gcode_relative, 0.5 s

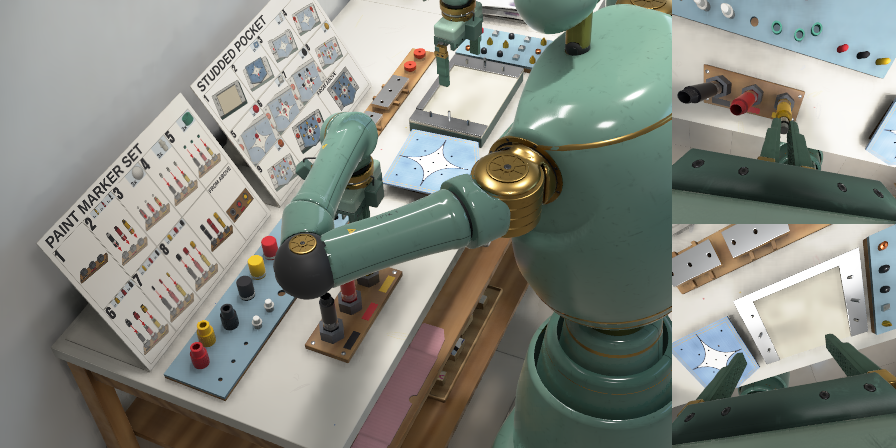R 466 -242 143, 0 0 -100, 0 -100 0, 110. L 375 242 138, 0 0 -100, 17 -98 0, 11. Base. Camera -441 1212 1379, 48 -54 -69, -81 -58 -11

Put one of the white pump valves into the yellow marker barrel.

T2 G91 G1 X0.7 Y0.1 Z-3.3 A0.0 B0.0 C0.0 S0.3
